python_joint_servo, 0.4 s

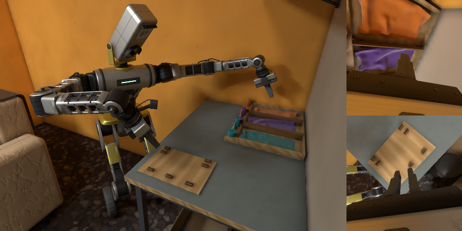R joints 96 29 -87 77 115 -73 -42, 524 -35 907, 1 53 -85, 100 -2 0, 18. L joints 119 94 -103 63 78 -76 97, 360 742 894, 38 29 -88, 69 55 47, 0. Torso joints 261. Base. Camera 1123 -258 1321, -81 40 -44, 45 89 -1
right.servo_j([1.678, 0.501, -1.513, 1.345, 2.010, -1.270, -0.738])
right.gripper.move(0.018)
left.servo_j([2.085, 1.634, -1.796, 1.103, 1.360, -1.324, 1.689])
left.gripper.move(0.000)
torso.move(0.261)
base.move(0.000, 0.000, 0.000)

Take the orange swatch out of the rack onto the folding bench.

left.servo_j([2.047, 1.586, -1.787, 0.803, 1.433, -1.231, 1.479])
base.move(0.000, 0.000, -0.001)
